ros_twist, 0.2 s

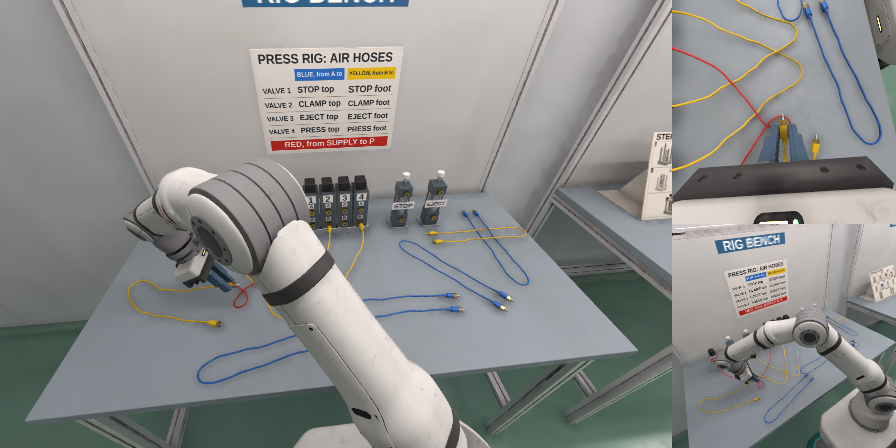R 459 361 887, -2 -42 -91, -100 5 0, 13. Base. Head -6 40. Camera 8 141 1431, 76 -8 -64, -10 -99 0

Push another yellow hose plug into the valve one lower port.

twist: {linear: {x: 0.056, y: -0.106, z: 0.058}, angular: {x: 0.02, y: 0.00, z: 0.68}}
gripper: {position: 0.000}
cmd_vel: {linear: {x: 0.000, y: 0.000}, angular: {z: 0.00}}
head: {pan: 0.00, tilt: 0.00}
